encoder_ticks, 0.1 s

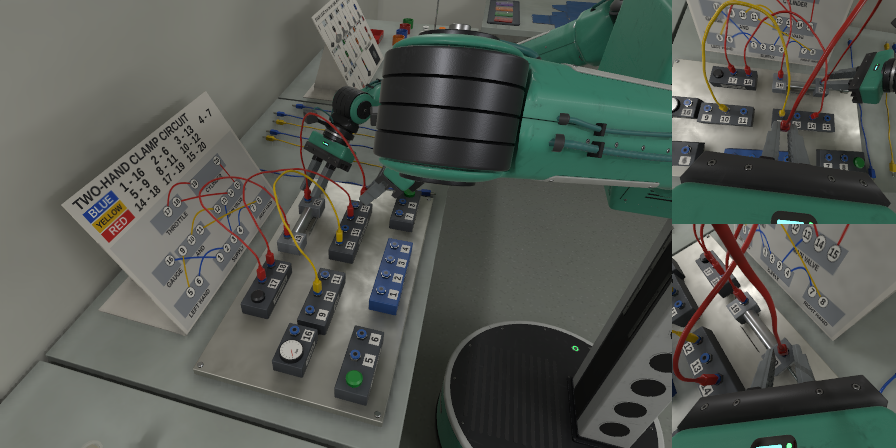R joints 53 23 -62 87 61 -58 -9, 678 8 72, 31 55 -77, 87 -49 0, 26. L joints 112 37 -126 134 47 -66 106, 514 140 184, 59 -5 -81, -8 -100 0, 12. Torso joints 658. Base. Camera 373 800 684, 23 -73 -65, -96 -29 -1
2647,2312,1341,3037,2741,1385,1947,26,3320,2465,613,3572,2582,1294,3256,12,658,0,0,2048

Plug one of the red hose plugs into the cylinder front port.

2644,2326,1344,3057,2740,1383,1952,26,3314,2449,621,3566,2586,1287,3264,0,658,0,0,2048
